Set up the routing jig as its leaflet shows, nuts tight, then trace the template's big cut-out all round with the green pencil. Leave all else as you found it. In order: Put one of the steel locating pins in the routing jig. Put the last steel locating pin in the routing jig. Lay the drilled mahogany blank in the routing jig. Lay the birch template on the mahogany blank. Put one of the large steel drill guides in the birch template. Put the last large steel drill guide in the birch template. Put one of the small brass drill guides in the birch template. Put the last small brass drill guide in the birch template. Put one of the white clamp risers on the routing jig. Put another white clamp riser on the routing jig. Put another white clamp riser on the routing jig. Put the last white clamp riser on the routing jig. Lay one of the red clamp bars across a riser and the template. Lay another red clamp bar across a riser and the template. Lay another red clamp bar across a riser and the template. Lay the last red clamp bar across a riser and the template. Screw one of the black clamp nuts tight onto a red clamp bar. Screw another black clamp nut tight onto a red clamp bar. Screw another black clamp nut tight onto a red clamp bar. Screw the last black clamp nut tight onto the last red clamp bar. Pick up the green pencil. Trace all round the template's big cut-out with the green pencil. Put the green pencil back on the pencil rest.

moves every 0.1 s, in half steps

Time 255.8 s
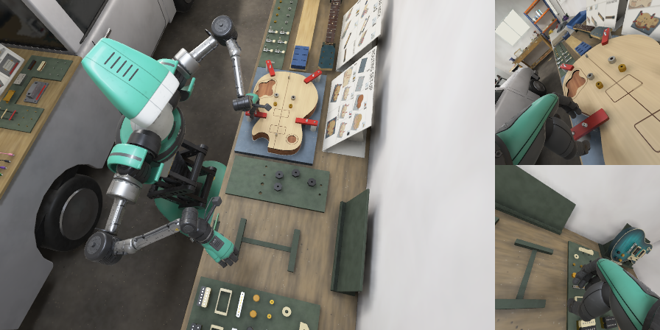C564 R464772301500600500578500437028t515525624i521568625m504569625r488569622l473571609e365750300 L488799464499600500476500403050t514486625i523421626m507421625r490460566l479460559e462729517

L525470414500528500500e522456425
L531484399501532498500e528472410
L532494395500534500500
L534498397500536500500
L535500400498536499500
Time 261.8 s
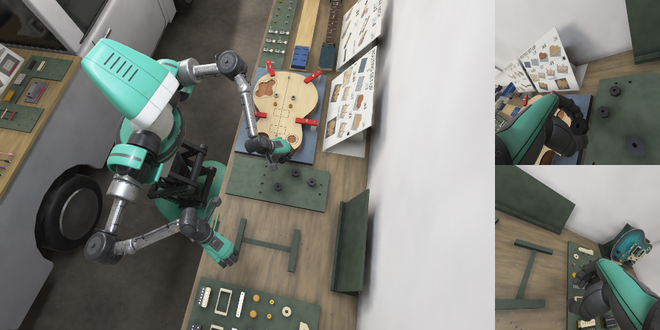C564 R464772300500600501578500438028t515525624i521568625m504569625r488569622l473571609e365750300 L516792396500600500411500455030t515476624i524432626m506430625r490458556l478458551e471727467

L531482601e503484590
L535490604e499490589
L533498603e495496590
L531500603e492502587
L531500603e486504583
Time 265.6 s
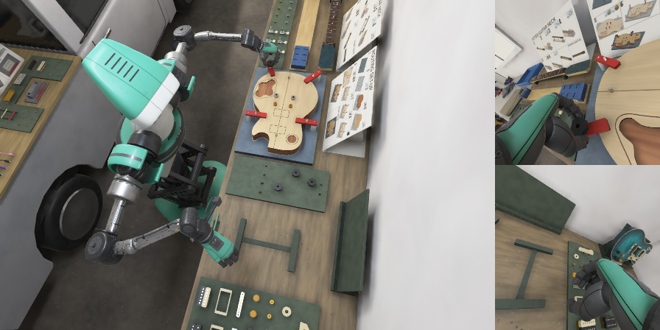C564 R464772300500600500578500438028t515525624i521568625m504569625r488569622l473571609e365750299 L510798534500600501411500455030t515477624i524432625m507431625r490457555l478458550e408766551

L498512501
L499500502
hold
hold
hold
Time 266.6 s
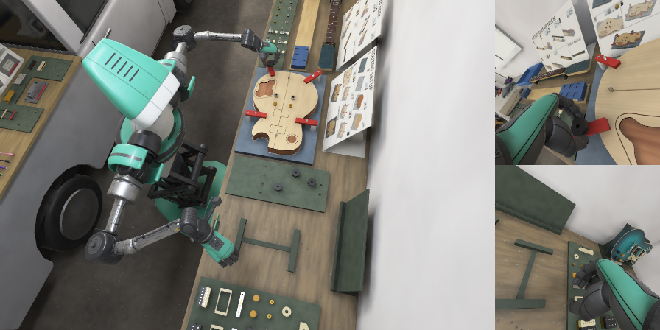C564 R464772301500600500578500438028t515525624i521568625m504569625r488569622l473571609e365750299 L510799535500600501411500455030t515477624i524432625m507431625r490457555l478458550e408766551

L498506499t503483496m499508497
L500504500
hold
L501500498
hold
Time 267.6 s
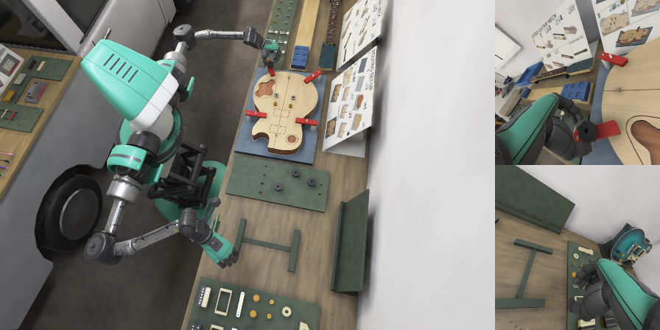C564 R463772300500600501578500438028t515525624i521568625m504569625r488569622l473571609e365750299 L512799540499600500411499455042t514490625i523434625m506433624r490457555l478458550e410764551

L539498517t502490499i500495500m500495500
L537498502i500496500m500496500
L531498488t506501500i500491500m500492500r500501504l500501503
L525498478t507509500i500487500m500488500
L514500473t507513500r500502507l501502506
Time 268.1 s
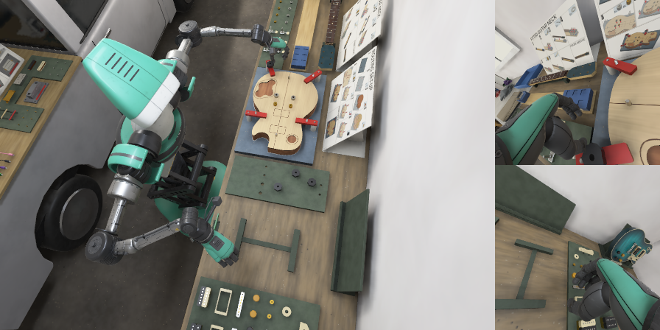C564 R464772301500600500578500437028t515525624i521568625m504569625r488569622l473571609e365750300 L521799541500600501410500456043t512480624i523422625m506422625r490458558l478459553e417760551

L504500470t507515500m500494500r500501504l501501503
L489502472t505516500r500500502
L478502475t503517500r500500502l500500502
L469502485t499517500
L468502497t496512499r500500502e472524502
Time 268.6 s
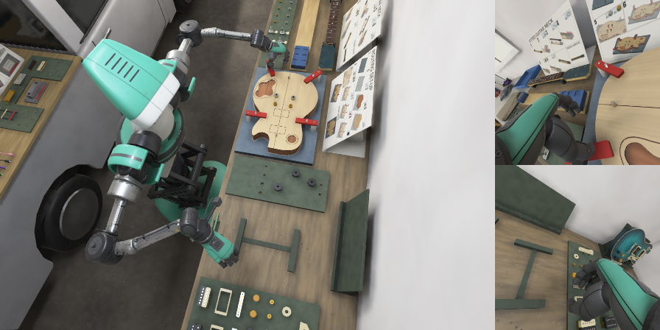C564 R464772300500600501578500437028t515525624i521568625m504569625r488569622l473571609e365750299 L519799534500600501411500455065t521496624i523416625m506416625r490459563l478461557e416760551

L470500510t495505500r500500502l501500502
L479500517t496496500
L487502523t497491501
L495500526t498491500r500501501l500500501
L507498527t498491500
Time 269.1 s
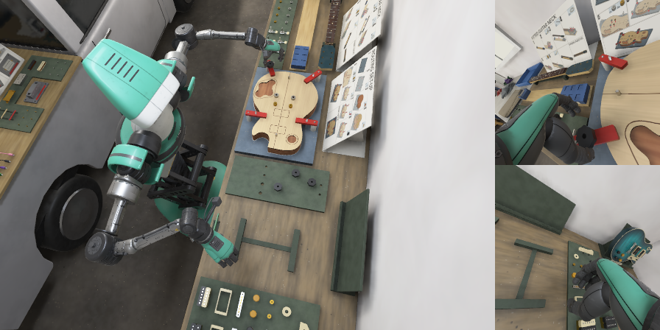C564 R464772300500600501578500438028t515525624i521568625m504569625r488569622l473571609e365751299 L514800539500600501411500455068t517499624i523416625m506416625r490459565l479461559e410764551

L518498526t497489500
L529498517t499487500
L534498504t502487500
L532498489t507487501
L529498477t511489501
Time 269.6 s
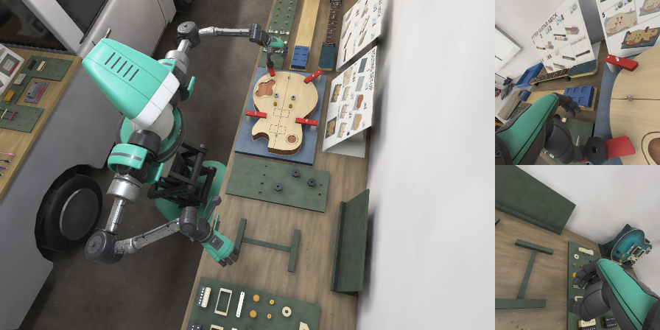C564 R464771301500600500578500438028t515525624i521568625m504569625r488569622l473571609e365751300 L519800543499600501410500456057t506488623i523416625m506416625r490460566l478461560e415761551

L519498470t513495501
L506500466t513502501
L490502468t510507501
L480502476t506511501
L473502486t501512501
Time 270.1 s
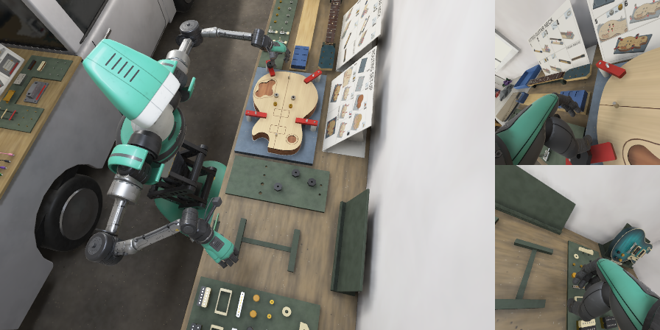C564 R464772300500600501578500437028t515525624i521568625m504569625r488569622l473571609e365751299 L521799536500600501410500455050t522481624i523416625m506416625r490460566l478461560e417760551

L470502496t497511501
L473500509t495509500e477524500
L478500519t493507500
L486500525t492504500
L496502530t491500500
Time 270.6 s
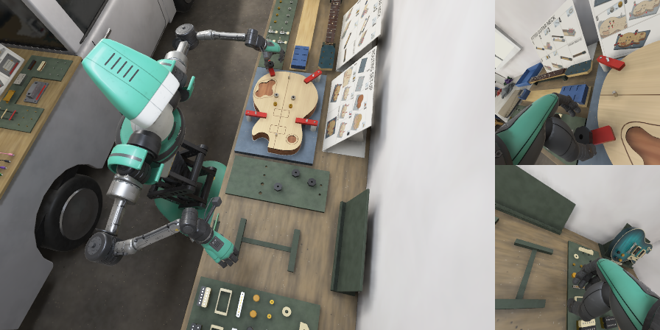C564 R464772300500600501578500438028t515525624i521568625m504569625r488569622l473571609e365750299 L514800537500600500411500455066t521497625i523416625m506416625r490460566l478461560e411764551

L506502529t491497499
L518500526t492493499
L527500516t495490500
L531498507t499489500
L531498492t504489501
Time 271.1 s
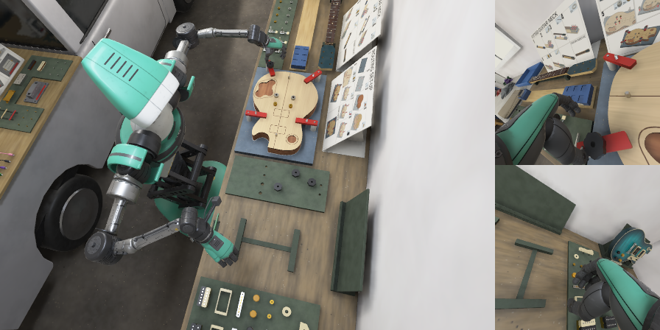C564 R464772301500600500578500438028t515525624i521568625m504569625r488569622l473571609e365750299 L517800543499600500411500455066t506497623i523416625m506416625r490460566l478461560e413762551

L528498481t508489501
L521498471t513491501
L512498464t514496501
L496500463t515504502
L482500470t512510502
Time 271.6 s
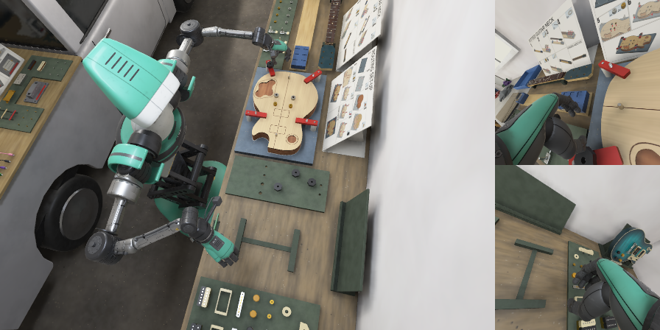C564 R464772301500600500578500437028t515525624i521568625m504569625r488569622l473571609e365750300 L522800537500600501410500456046t515477623i523416625m506416625r490460566l478461560e418759551

L471502483t508514502
L468502495t502515501
L471500508t498512500
L479500517t496509499e475520501
L487500523t495505499e479520500
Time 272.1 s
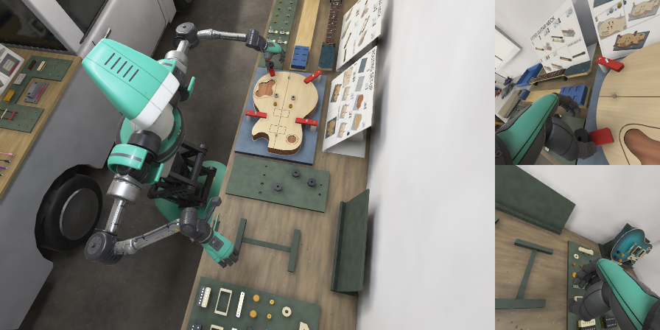C564 R464772300500600501578500437028t515525624i521568625m504569625r488569622l473571609e365750299 L515800536500600501411500455062t524493625i523416625m506416625r490460566l478461560e412763551

L496498528t493502500
L508496529t492498500
L518498526t491494500
L526500518t492489500
L536500506t497488500
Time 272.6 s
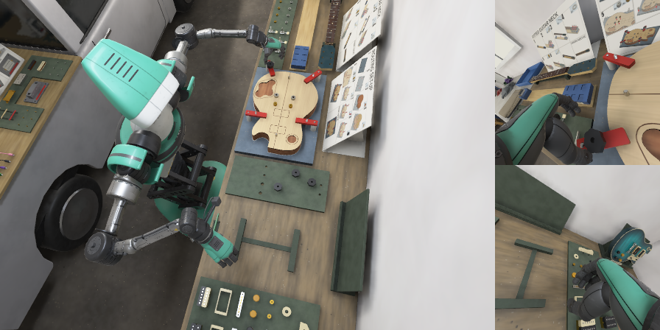C564 R463772301500600500578500438028t515525624i521568625m504569625r488569622l473571609e365751299 L516800543499600500411500455069t510500624i523416625m506416625r490460566l478461560e412763551

L536500492t502487500
L529500479t507488501
L519498470t512491501
L508500465t513497502
L493500465t514504502
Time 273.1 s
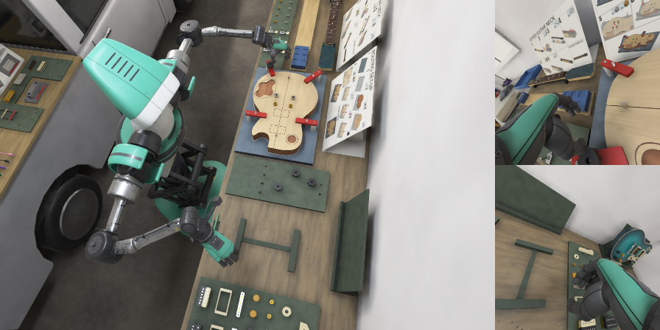C564 R464772301500600500578500438028t515525624i521568625m504569625r488569622l473571609e365751300 L522800540500600501410500456049t508480623i523416625m506416625r490460566l478461560e418759551

L481500472t511510502
L471502483t506514501
L468502495t501515500
L469502506t496514500
L475502514t495511500e477522500
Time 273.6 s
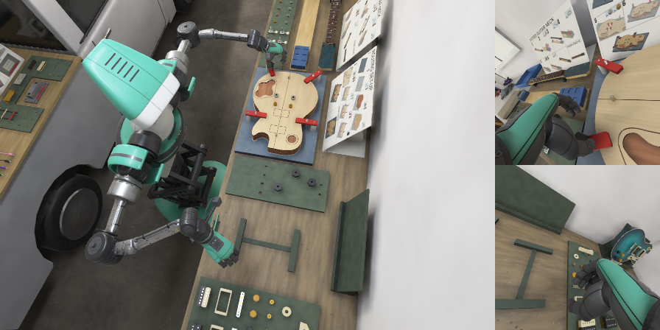C564 R464772300500600501578500437028t515525624i521568625m504569625r488569622l473571609e365751299 L516800535500600501411500455059t525490624i523416625m506416625r490460566l478461560e413762551

L486502513t493507500
Lt492502500
Lt493499500
Lt494497500
Lt495496500
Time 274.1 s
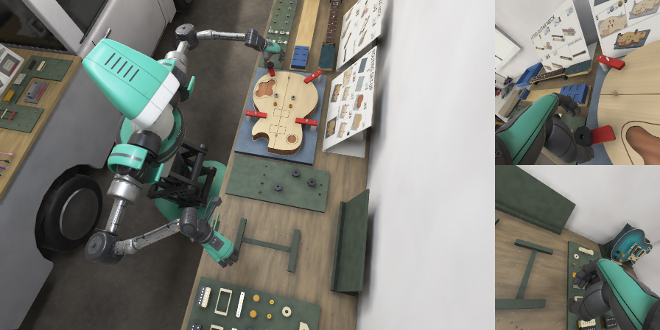C564 R464772301500600500578500438028t515525624i521568625m504569625r488569622l473571609e365750299 L514800537500600501411500455066t516498624i523416625m506416625r490460566l478461560e411764551

Lt495494500
L500500508t496493500
L498500520t496492500
L502500528t497491500
L513500527t498490500
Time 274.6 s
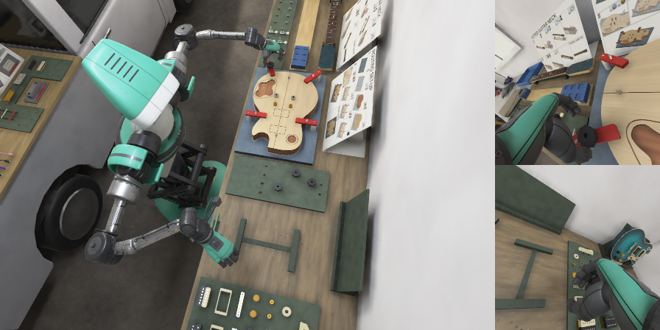C564 R464772300500600501578500438028t515525624i521568625m504569625r488569622l473571609e365750299 L513800539499600501411500455066t513497624i523416625m506416625r490460566l478461560e410765551

L523500521t500489500
L530500511t503488500
L532498499t506489500
L529498485t509491500
L524498476t510495500
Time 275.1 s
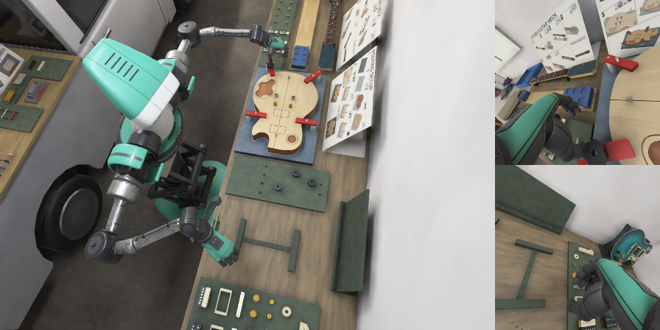C564 R464772301500600500578500438028t515525624i521568625m504569625r488569622l473571609e365750300 L520800543499600501411500455053t507484623i523416625m506416625r490460566l478461560e415761551

L513498468t511500501
L501498467t510505501
L489502468t508509501
L478502477t504512501
L472502490t500512501
